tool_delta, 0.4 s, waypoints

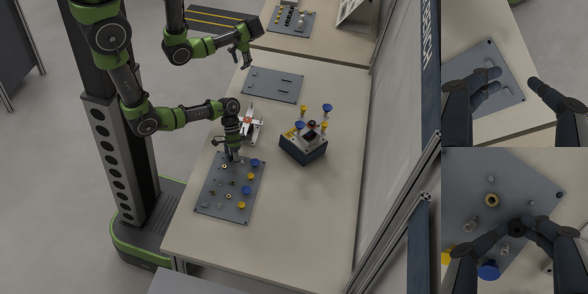R 56 1347 1083, 0 100 0, -31 0 95, 18, tips 0 -17 145, 12 18 146, -12 20 147. L 99 1254 1575, 0 100 0, -66 0 75, 36, tips 0 27 145, 12 -26 147, -12 -26 146. Base. Camera 1374, 1 76 65, 100 -1 0

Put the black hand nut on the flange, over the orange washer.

R500500484500500495485t500513495i500489496m500487496 L501500500500500500499t500500500i500500500m500500500 B500500501
